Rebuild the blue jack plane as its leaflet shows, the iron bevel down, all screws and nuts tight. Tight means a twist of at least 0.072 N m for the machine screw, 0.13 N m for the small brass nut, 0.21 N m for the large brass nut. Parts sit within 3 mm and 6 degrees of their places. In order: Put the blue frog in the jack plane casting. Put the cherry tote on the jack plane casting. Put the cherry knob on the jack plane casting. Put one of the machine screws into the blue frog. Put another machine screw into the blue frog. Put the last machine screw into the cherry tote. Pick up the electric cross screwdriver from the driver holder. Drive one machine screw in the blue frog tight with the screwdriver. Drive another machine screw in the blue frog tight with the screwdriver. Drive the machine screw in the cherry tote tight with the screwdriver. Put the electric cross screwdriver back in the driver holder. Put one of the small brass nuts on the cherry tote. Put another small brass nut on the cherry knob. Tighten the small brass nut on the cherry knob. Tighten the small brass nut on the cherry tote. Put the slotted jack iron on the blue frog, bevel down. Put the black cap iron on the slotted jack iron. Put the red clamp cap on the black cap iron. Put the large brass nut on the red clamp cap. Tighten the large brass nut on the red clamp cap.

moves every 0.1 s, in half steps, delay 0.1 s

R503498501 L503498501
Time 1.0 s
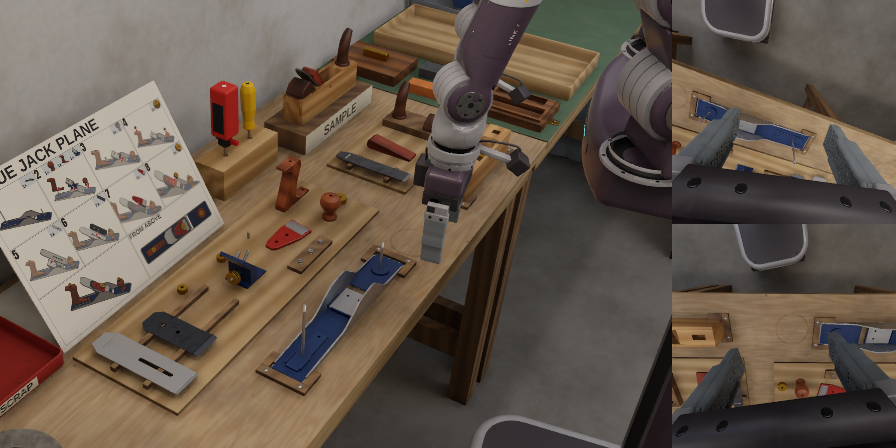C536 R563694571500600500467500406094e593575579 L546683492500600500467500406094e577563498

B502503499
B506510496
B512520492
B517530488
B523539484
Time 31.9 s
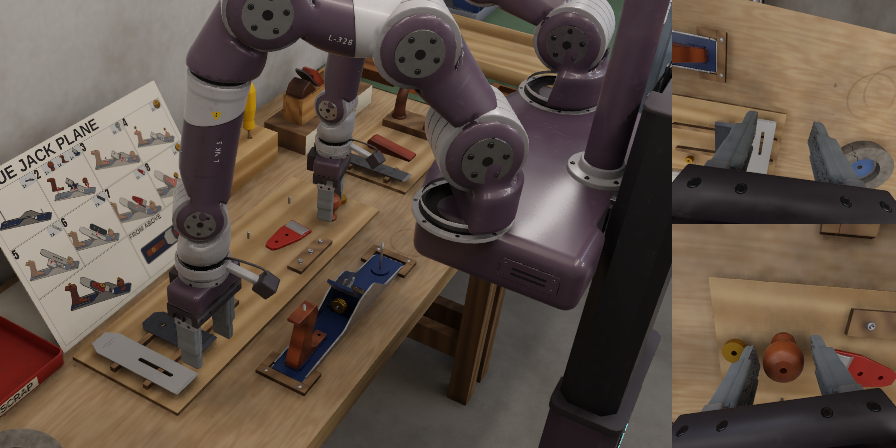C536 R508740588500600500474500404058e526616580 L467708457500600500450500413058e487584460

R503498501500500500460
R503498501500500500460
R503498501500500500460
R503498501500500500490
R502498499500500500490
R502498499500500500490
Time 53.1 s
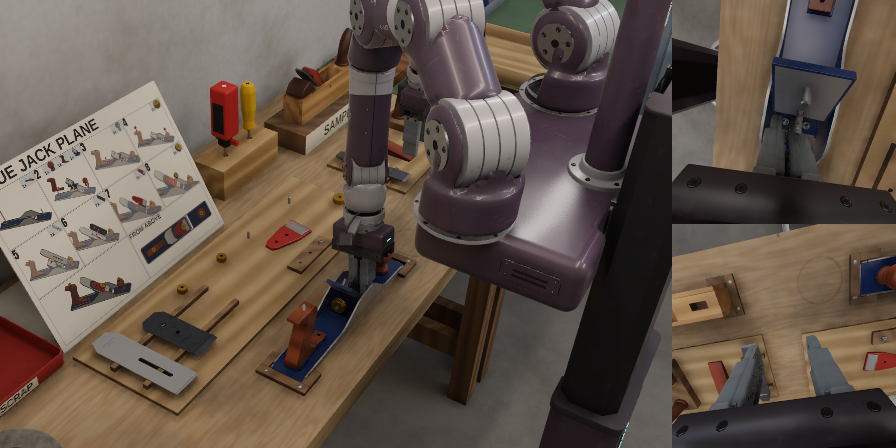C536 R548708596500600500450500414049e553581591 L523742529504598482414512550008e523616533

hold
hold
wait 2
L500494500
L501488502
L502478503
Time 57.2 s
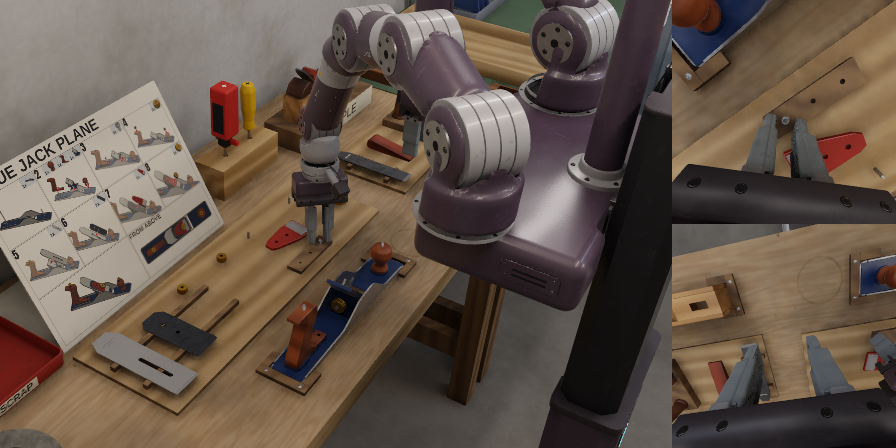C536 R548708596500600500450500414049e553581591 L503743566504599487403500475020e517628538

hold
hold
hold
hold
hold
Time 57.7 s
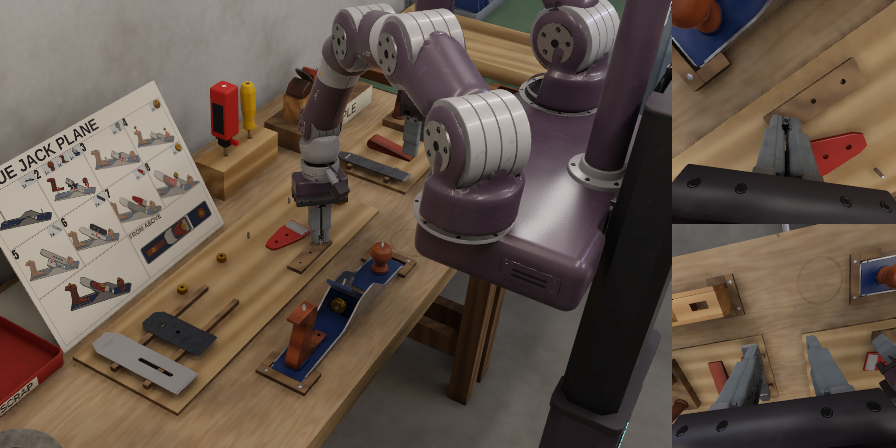C536 R548708596500600500450500414049e553581591 L503742566504599487403501475008e517628538

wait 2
L501494497
L502486496
L502472495
L501456486
L501438474500502500500
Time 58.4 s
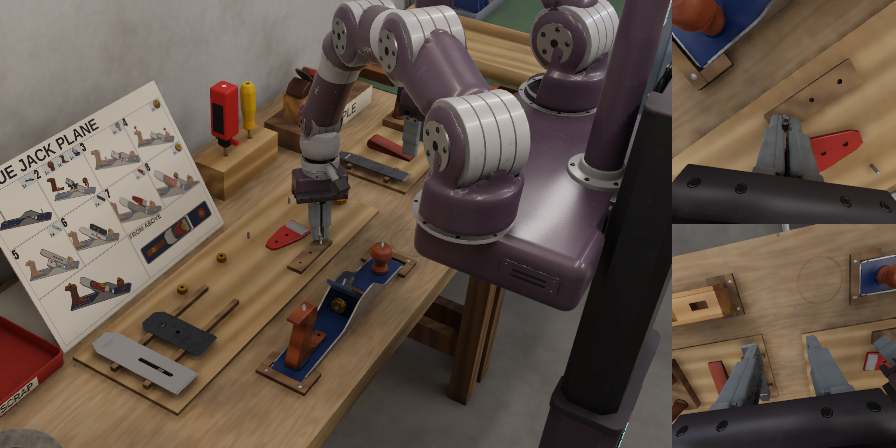C536 R547708596500600500450500414049e553581591 L504740566504599487403501475008e517625538

L503424457
L506416441498502501500
L505412428497502499500
L504424415497504499500
Re502500499 L505444403497504499500e492426458
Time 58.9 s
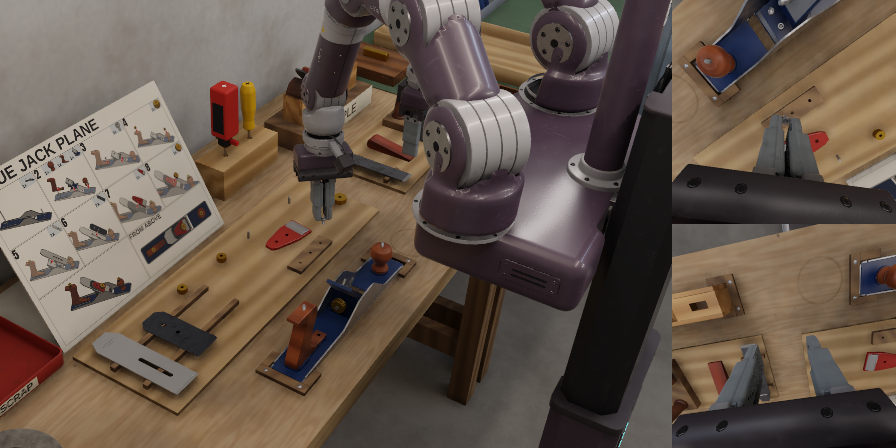C536 R548708596500600500450500414049e553581591 L504720554503599488403500476008e517602531

L504470394497504499500
L505494387497504499500
L504518385497506499500
L504538390
L505554400498504501500
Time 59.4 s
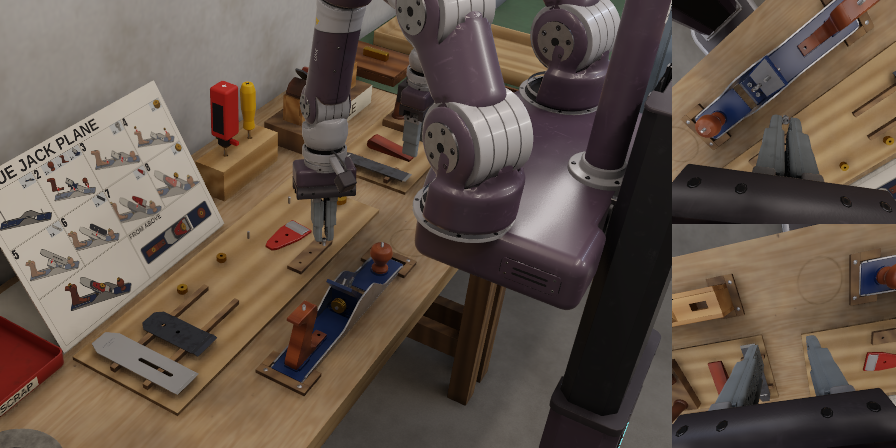C536 R548708596500600500450500414049e553581591 L505714526503599487402500481008e513590519

L504564417
L504566438500502500500
L501564458
L498558476
L498550488
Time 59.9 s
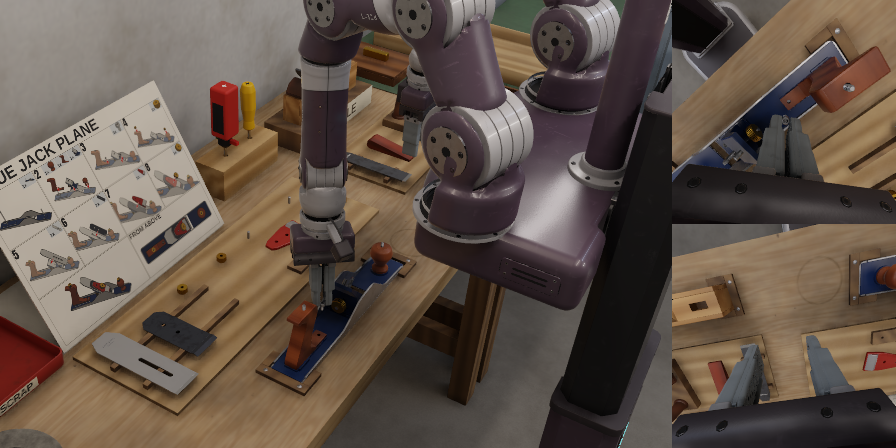C536 R548708596500600500450500414049e553581591 L505731507503599487402501483008e508605510

L498540492
L497526495
L499514498
hold
hold
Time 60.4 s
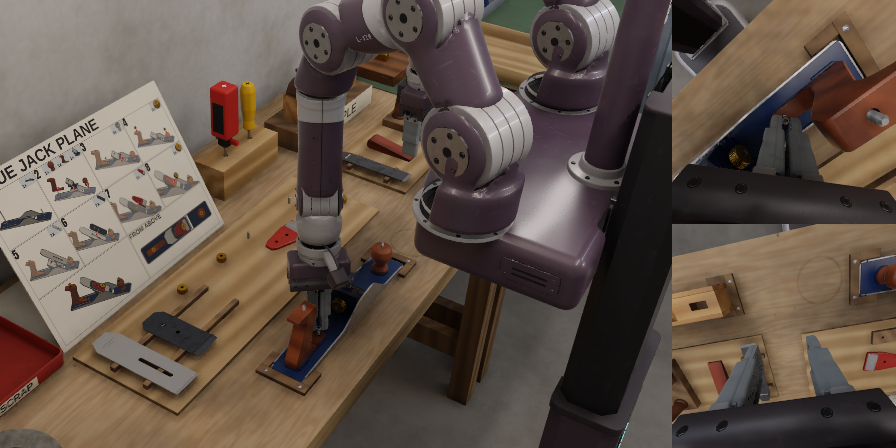C536 R547708596500600500450500414049e553581591 L504741505503599487402501483008e507614508

hold
hold
L502502499
L502504499498502501500
L502506499
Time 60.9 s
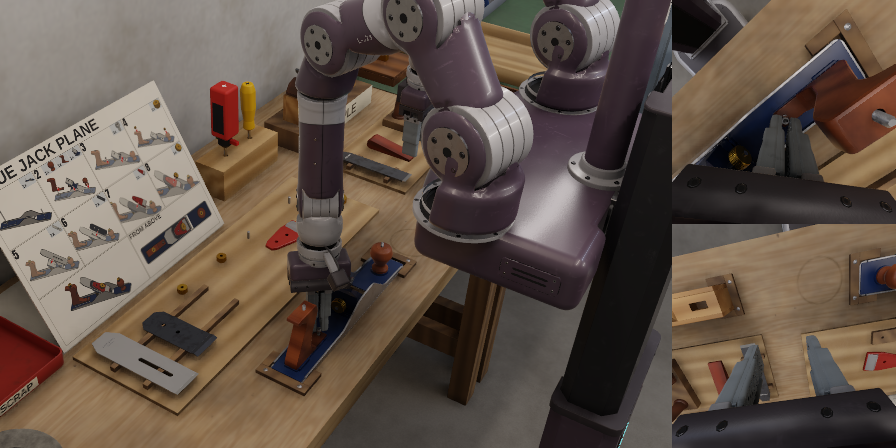C536 R547708596500600500450500414049e553581591 L504741506503599487401500483008e508615508

L501506497
L499506498
L501504497
hold
hold
R477492499501500502523 L501502497500500500505
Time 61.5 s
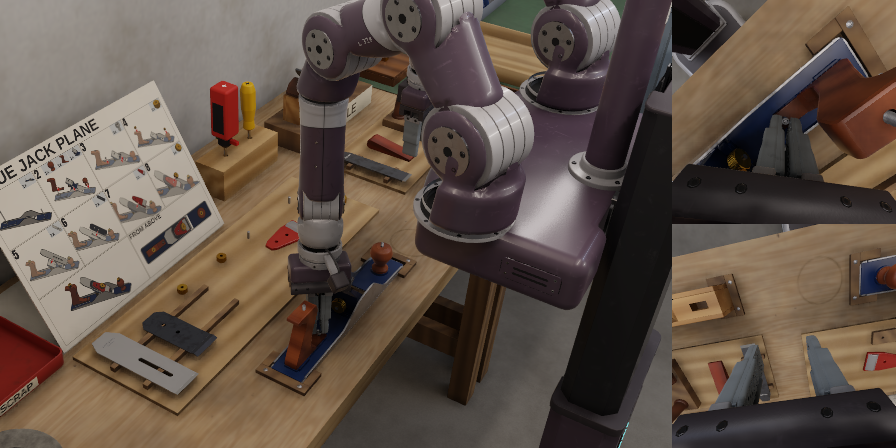C536 R548708596500600500450500414049e553581591 L504742506502599486401500484008e508616509

R449486504502500503500
R424480509504500507500e489494469 Le498502501
R407474514506500510500 L501496497
R396470515506500510500 L502486499
R388468518506500510500 L504474502
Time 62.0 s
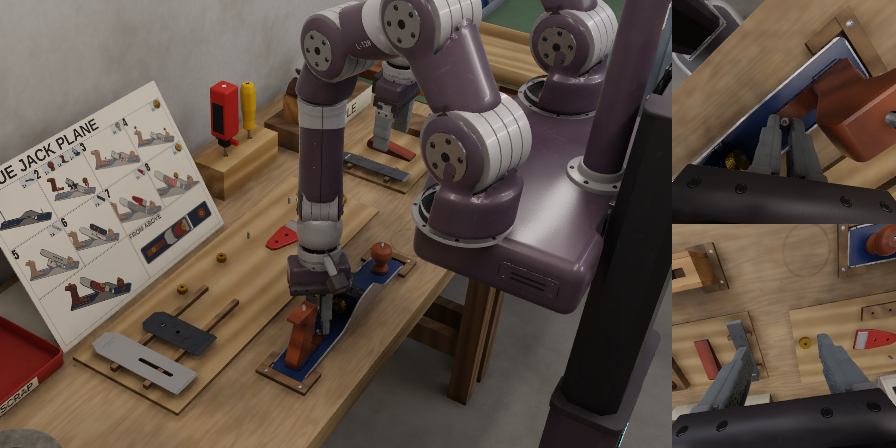C536 R532704599495600503450500414072e550580585 L504743505502599486401500484013e508617509

R387470516505500513500 L505456504
R386468514505500513500 L504436507
R386466514507500512500 L506414506
R387466516507500512500 L504402500500500500500
R388468518505500513500 L493408483502500499500
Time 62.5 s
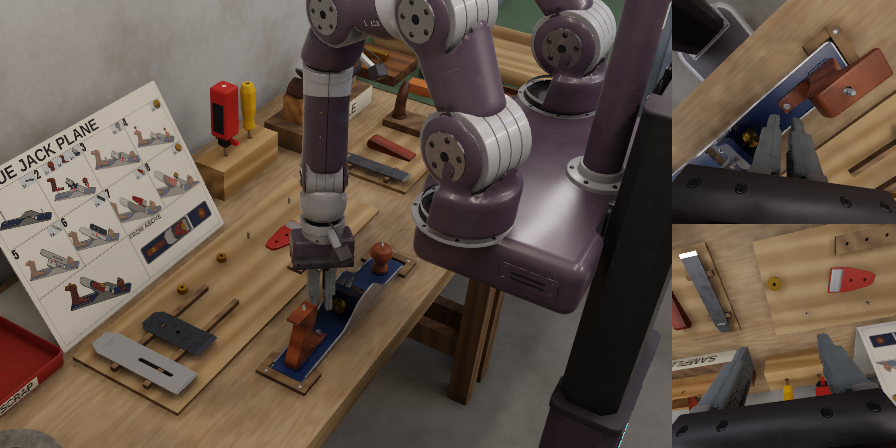C536 R501696604486599509449501414072e543581580 L505728507502599486401500484013e510602509

R389468515505500513500 L479422463502500499500
R387470516507500512500 L459448440504498500500
R389472515507500512500 L443472420504498500500
R399478513507500512500 L433486407504500500500
R415486512507500512500 L428492401505500502500
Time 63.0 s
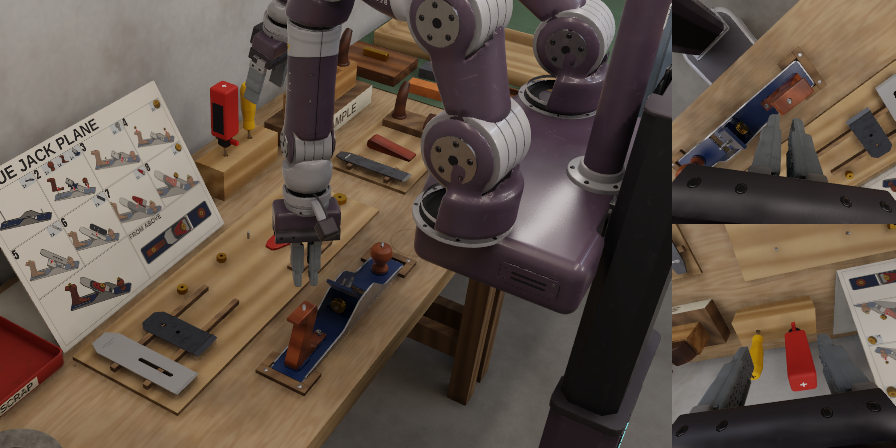C536 R471688609477596514449500414072e534589578 L496710496502600490401500483013e504584496

R439496510 L427494399506500503500
R465504506503498505500 L430494404505500504500
R486504503 L446494425502500503500
L461494448501500502500
L469494462501500502500
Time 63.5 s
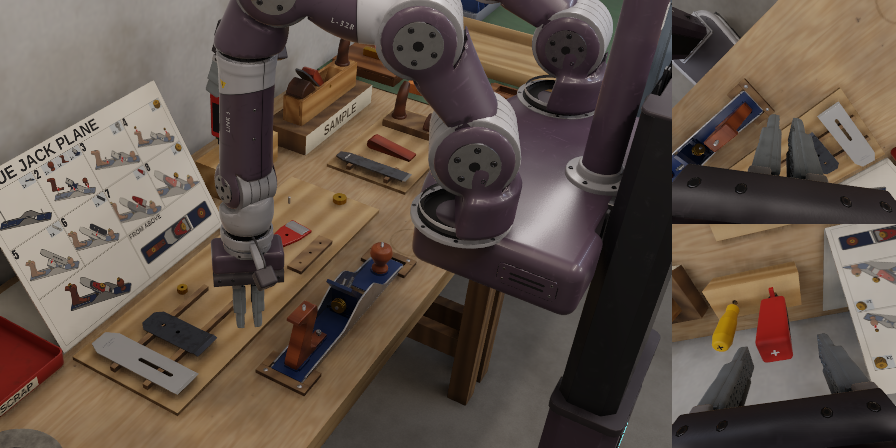C536 R456687611471594517450501414072e528597578 L478709472501600497401500483013e489583473

R504500502 L470496464501500502500
L469496462501500502500
L472496463
L473494465503500501500
L475494468504500500500
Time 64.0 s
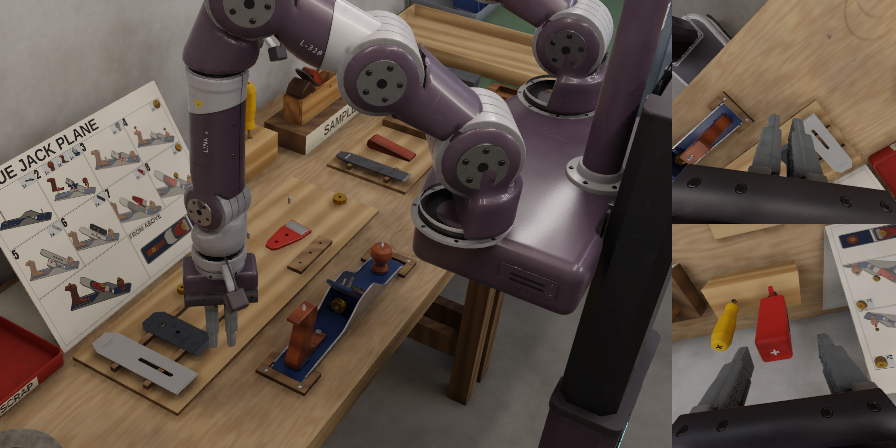C536 R456687611471594517450500413072e528597578 L470709462500600498401500483013e482583463

L485494481
hold
hold
hold
hold
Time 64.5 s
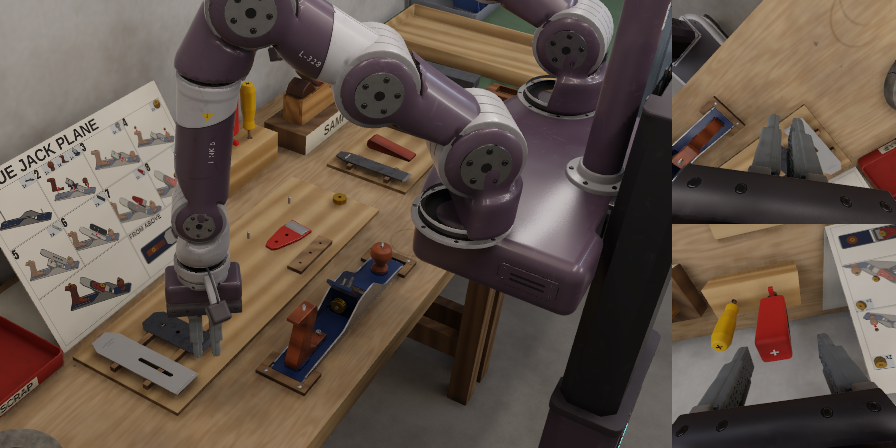C536 R456687611471594517450500414072e528597578 L467708457500600500401500483013e483583459

hold
R505498502 L505500502
hold
L505498502
hold
hold
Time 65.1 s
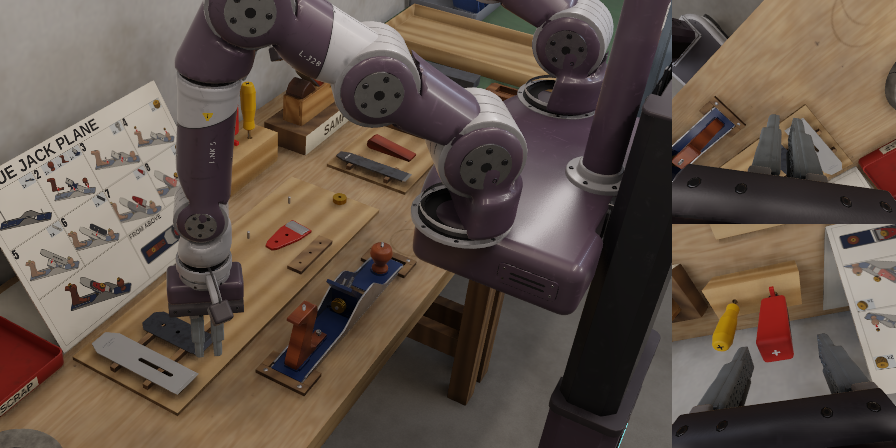C536 R456687611471594517450500414072e528597578 L467709457500600500401500483013e482583459

R501502511499500503500
R497510520
R496524521
R495536516
R495540512501500502500
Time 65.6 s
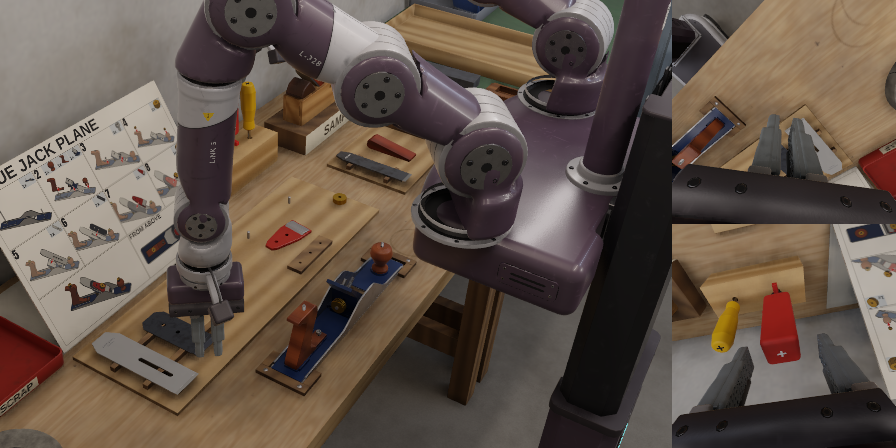C536 R455691614470594517450500413072e528601580 L467709457500600500401500483013e482583459

R497542506
R497540502
R498536501
R499530503
R499526503
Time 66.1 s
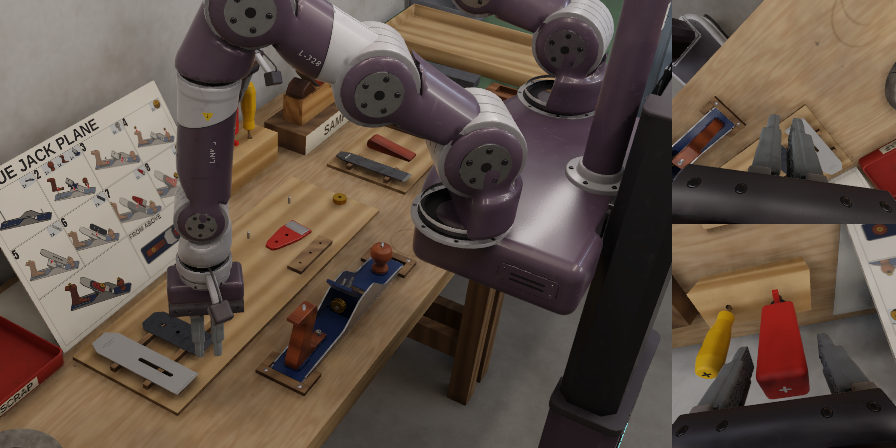C536 R453703616470594517450500413072e525611582 L467709457500600500401500483013e482583459

R499518503
R500512504
hold
hold
hold
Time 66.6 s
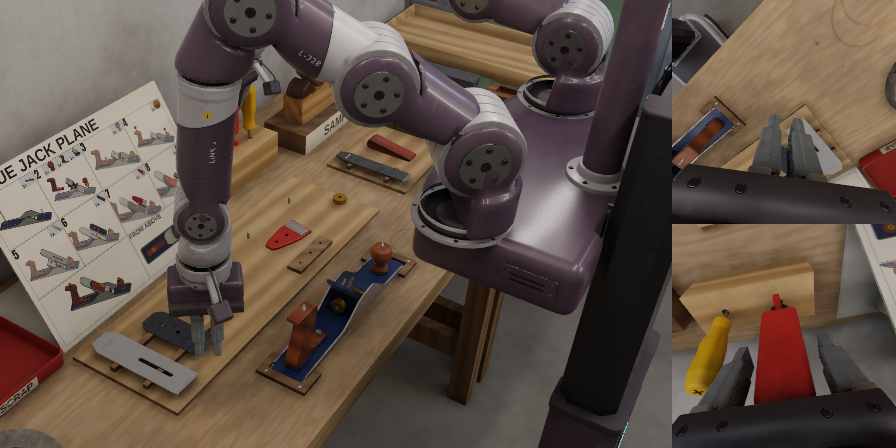C536 R453707617470594517450500413072e524616582 L467709457500600500401500483013e482583459

hold
R502498499500500500460
R503498501500500500460
R503498501500500500460
R503498501500500500490
R504498500500500500490
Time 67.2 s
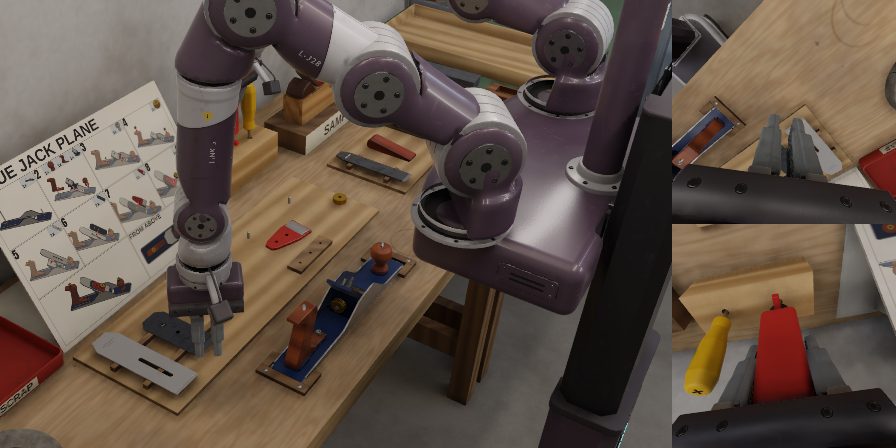C536 R453707616470594517450500413046e524616582 L467709457500600500401500483013e482583459

R504498500501500502490
R504490500
R503478501
R503462501
R503450501
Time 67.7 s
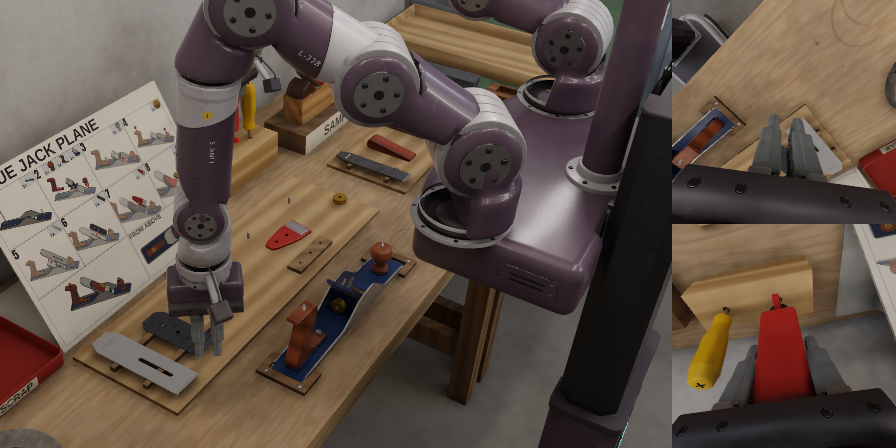C536 R453704616469594518450500413046e524614582 L467709458500600500401500483013e482583459

R504440500
R504434500
R506436499
R507436496
R516446484497504499500
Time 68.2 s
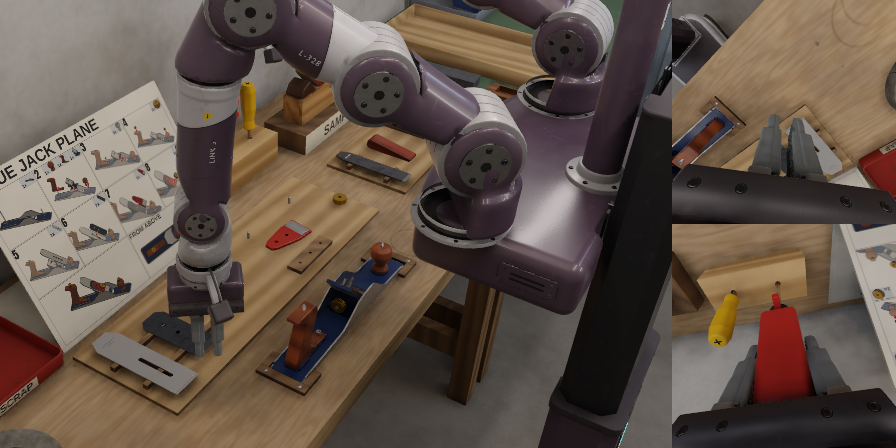C536 R453689616469594518450500413046e527603581 L467709457500600500401500483013e482583459

R530460464497510499500
R551478441499516498500
R568494418499520498500
R578506403498524497500
R585510399498526497500
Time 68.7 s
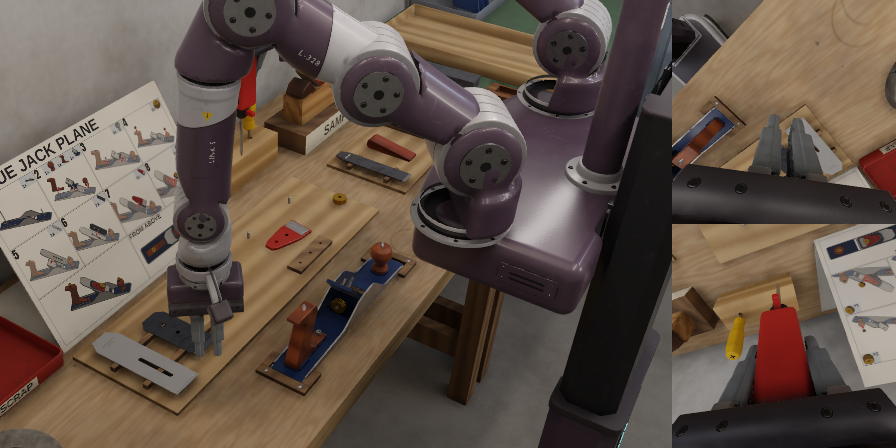C536 R464683601472594521439499421046e532588573 L467709457500600500401500483013e482583459

R585512399498526497500
R582514401498526497500
R581514399498526497500
R581512399499524498500
R582512398499524498500
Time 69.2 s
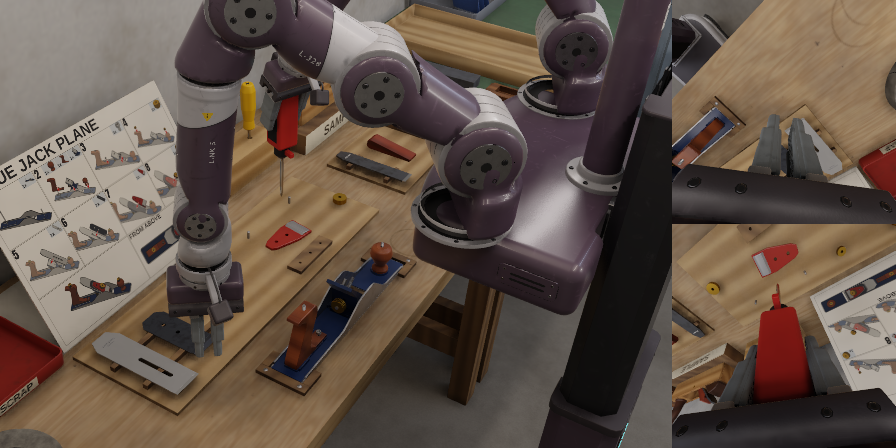C536 R485686574479594526422500438046e540578557 L467709457500600500401500483013e482583459

R584512397499526498500
R585514399500526500500
R584516401500526500500
R577518405500524500500
R570522412500522500500
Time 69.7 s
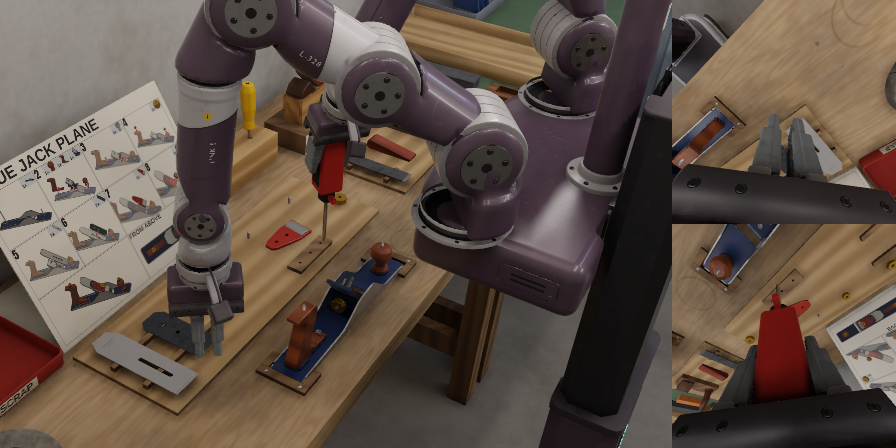C536 R506690547485594531409499458046e549576539 L467709457500600500401500483013e482583460

R555530427499518498500
R538538449499512498500
R520540470500506500500
R508534486
R504522495
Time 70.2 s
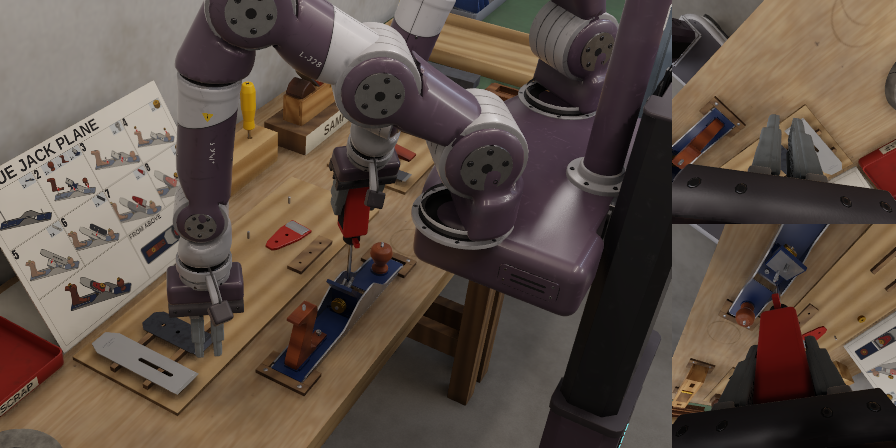C536 R516699532489594534405500469046e551582527 L467709457500600500401500483013e482583460

hold
hold
hold
R503500501
R502502503
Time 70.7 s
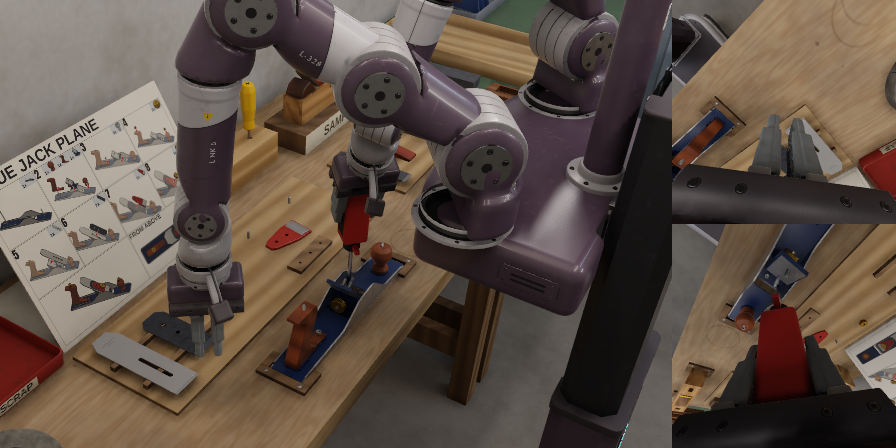C536 R516702531489594533405500469046e549585526 L467709457500600500401500483013e482583460

R502504503
R503506501
R503506501
R503506501
R503508501
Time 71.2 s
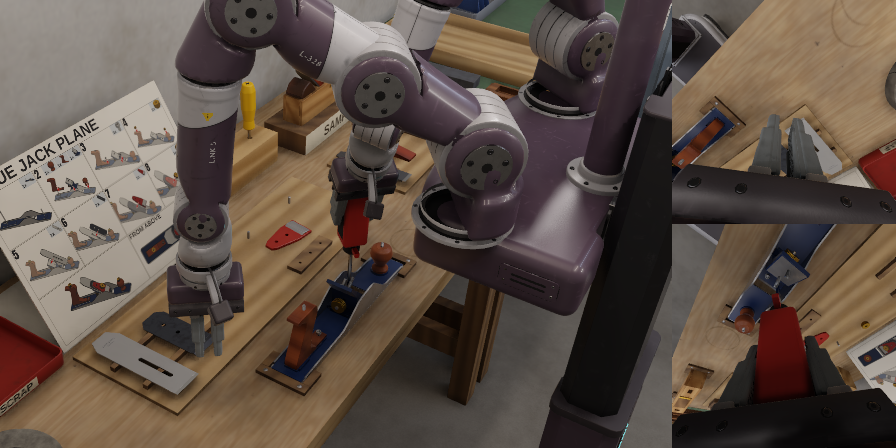C536 R516703532489594533405500469046e548586526 L467709457500600500401500483013e482583460

R501510502
R502510503498502501500
R502510503
hold
R501512502
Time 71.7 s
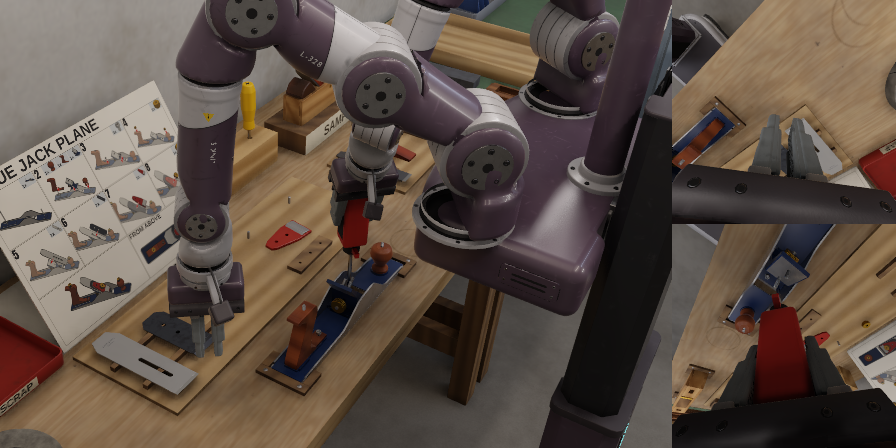C536 R516703531490594533405500470046e548586525 L467709457500600500401500483013e482583460

hold
hold
hold
R502512503
hold
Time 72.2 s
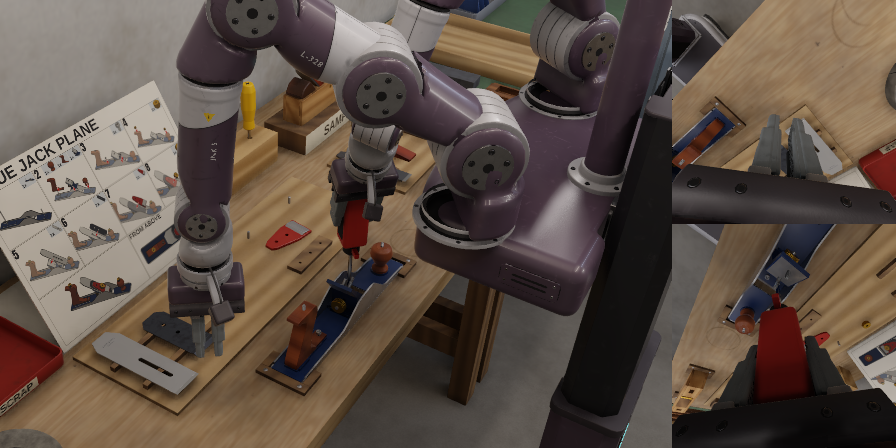C536 R516704531490594534405500470046e548587525 L467709457500600500401500483013e482583460

hold
R503512501
hold
hold
hold
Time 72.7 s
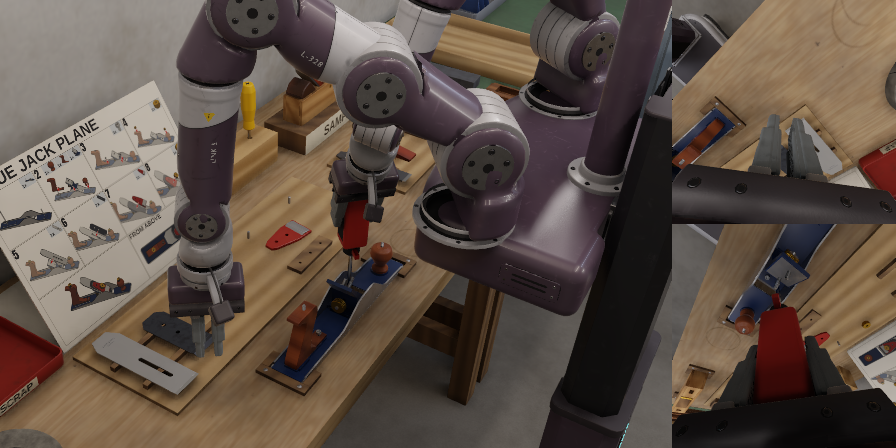C536 R516704531489593534405500470046e548587525 L467709457500600500401500483013e482583460

hold
R501512502
hold
R502512503
hold
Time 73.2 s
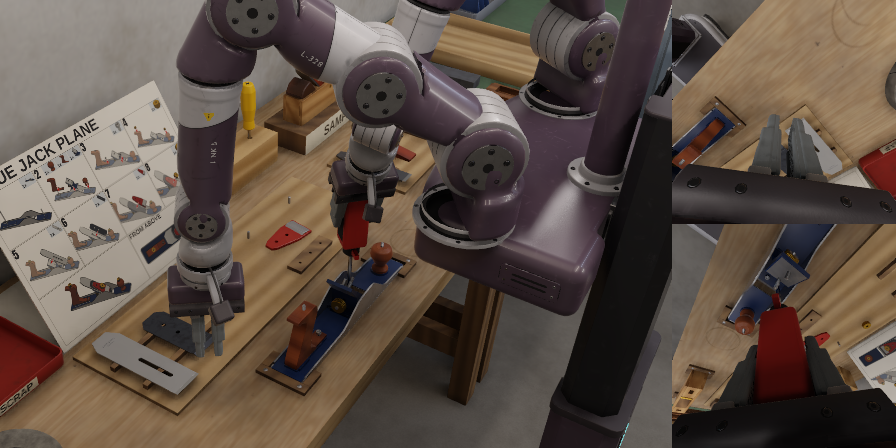C536 R516704531489593534405500470046e548587525 L467709457500600500401500483013e482583460

hold
R501512502
hold
hold
R501510502498500501500
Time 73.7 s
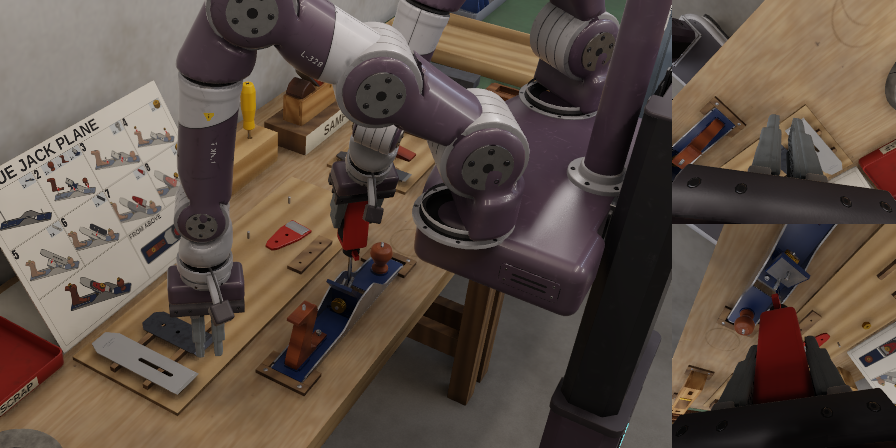C536 R516704531489594534405500470046e548587525 L467709457500600500401500483013e482583460

hold
hold
hold
R504510502
hold
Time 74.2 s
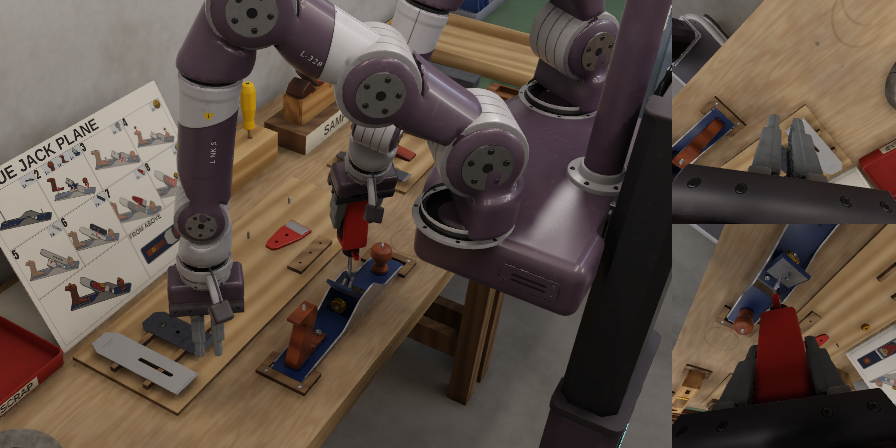C536 R516704531489594533405501468046e548587525 L467709457500600500401500483013e482583460

hold
hold
R504506502
R502502503498502501500
R501500502498500501500
R503498501498498501500
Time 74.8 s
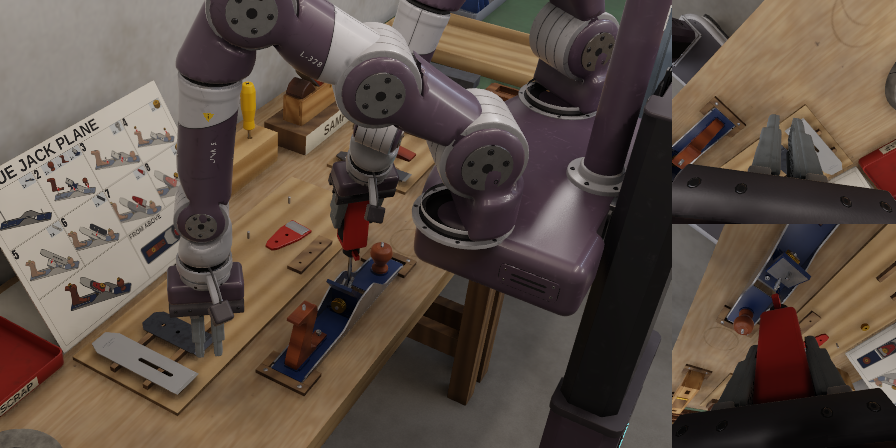C536 R516704531489594533405500468046e548587525 L467709457500600500401500483013e482583460

R503494501499496503500
R503490501
R502486499
R502484499
hold
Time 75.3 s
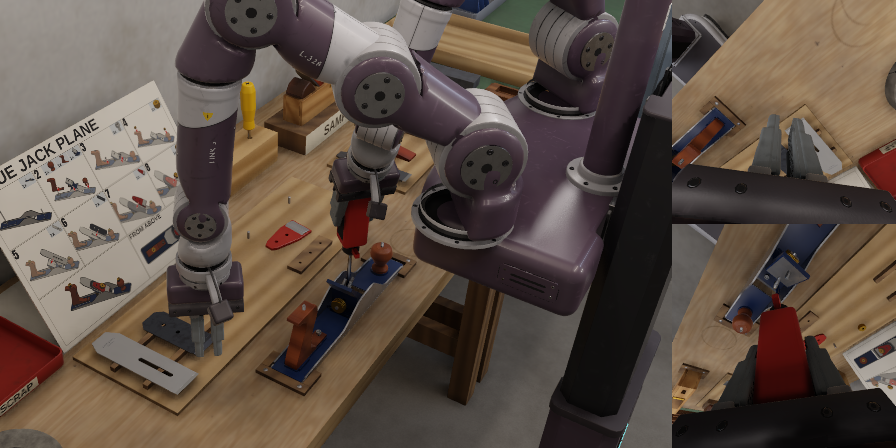C536 R516703531487594532406499466046e549586526 L467708457500600500401500483013e482583460

hold
hold
hold
R508494502500502500500
R514490504500504500500
R519490501500506500500
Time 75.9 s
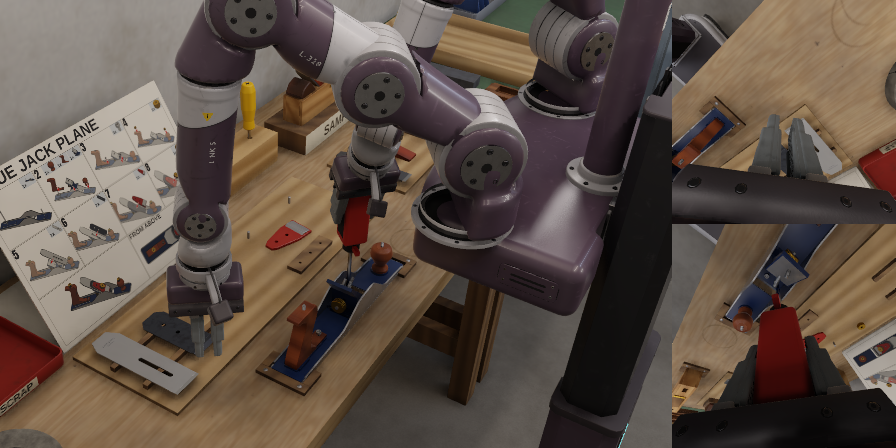C536 R516702532488594532406499466046e550585526 L467709457500600500401500483013e482583460

R521492497500506500500
R518496492
R514500488
R509502488
R507500492
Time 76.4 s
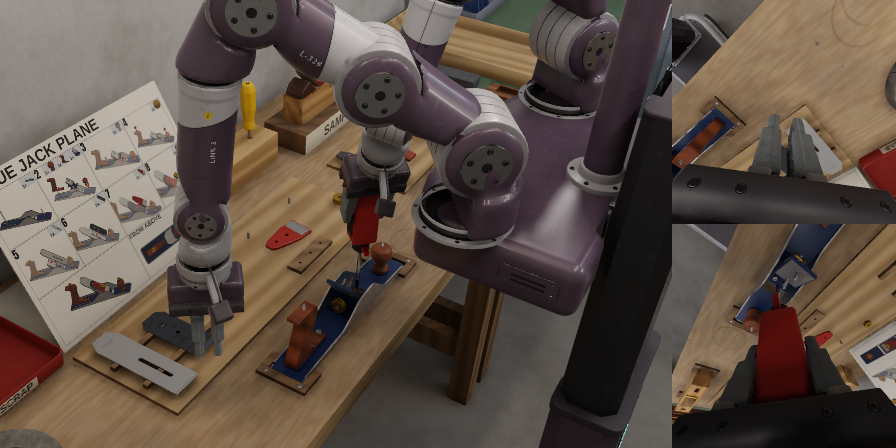C536 R520701530489594533405499470046e552584525 L467709457500600500401500483013e482583460

hold
hold
R503498501
hold
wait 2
R504500500
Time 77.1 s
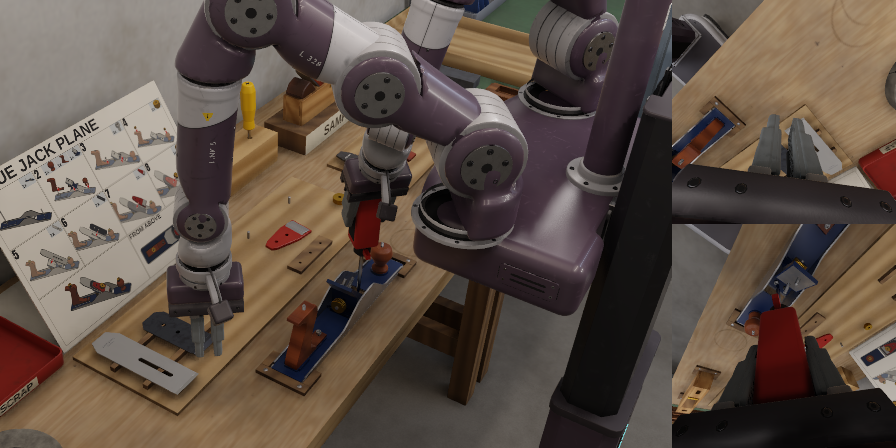C536 R520702529489594533405499470046e552584524 L467709457500600500401500483013e482583460

R504502500
R504506500
R503508501
R503508501
R503508501500500500500
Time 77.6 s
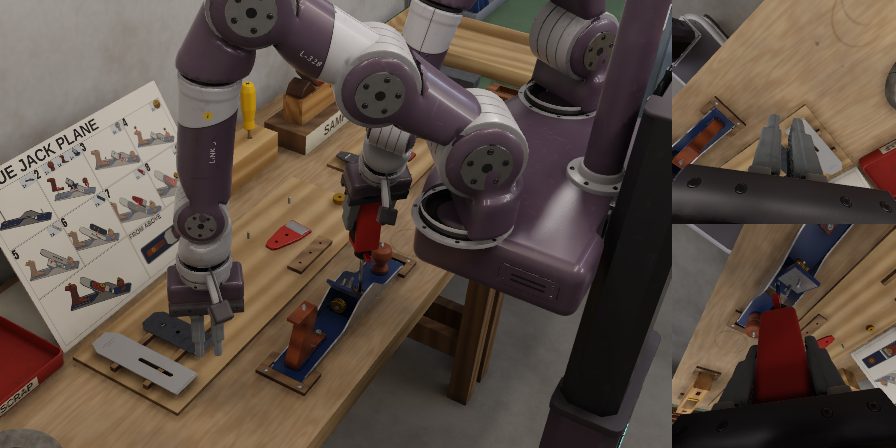C536 R521703529489594533405500470046e551586524 L467709457500600500401500483013e482583460

R503510501
hold
hold
hold
hold
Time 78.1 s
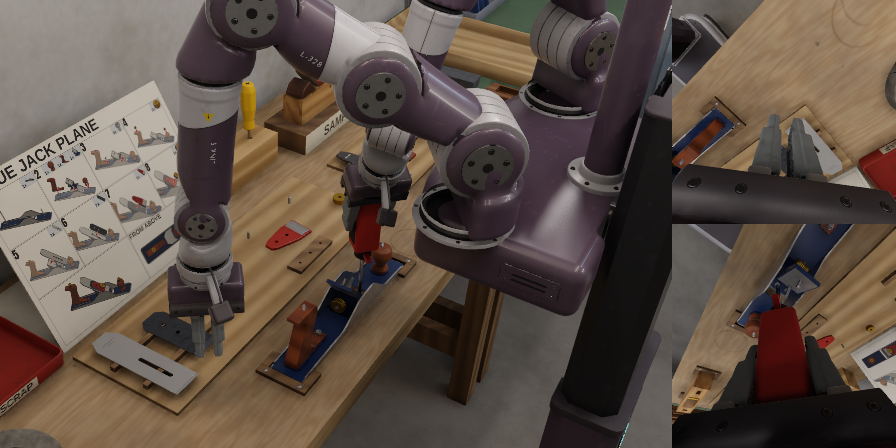C536 R521703528489594534405500470046e551586523 L467709457500600500401500483013e482583460

R504512502
hold
hold
hold
hold
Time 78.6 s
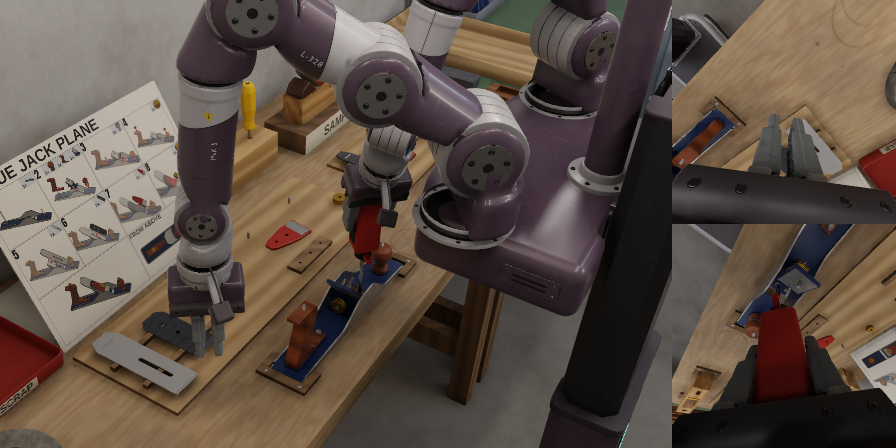C536 R521704528489593534405500469046e551586523 L467709457500600500401500483013e482583460

hold
R502512503
hold
R504512502
hold
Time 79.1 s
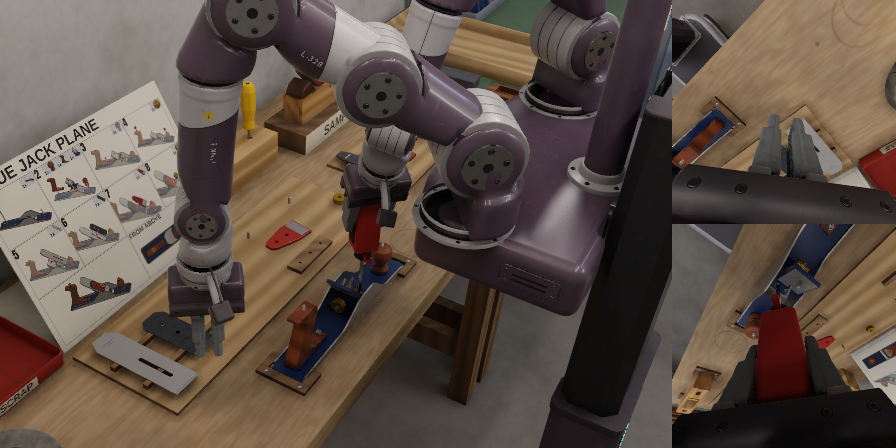C536 R521704528489594534405500470046e551586523 L467709457500600500401500483013e482583460

hold
hold
R504512502
hold
R504512502
